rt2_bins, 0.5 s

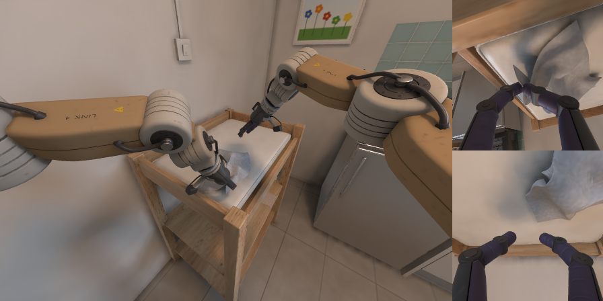R 656 -193 1025, 46 33 -83, -58 81 0, 32, tips 0 -24 146, 0 24 146. L 461 -82 957, 40 -37 -84, 82 54 15, 0, tips 0 0 142, 0 -11 148. Head -10 33. Camera 119 -17 1305, 82 -15 -55, -17 -98 0

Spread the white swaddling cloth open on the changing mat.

0 138 160 81 134 119 145 255 128 132 127 128 123 127 128 128 128 128 128 128 255 128 128 128 128 128 128 128 128
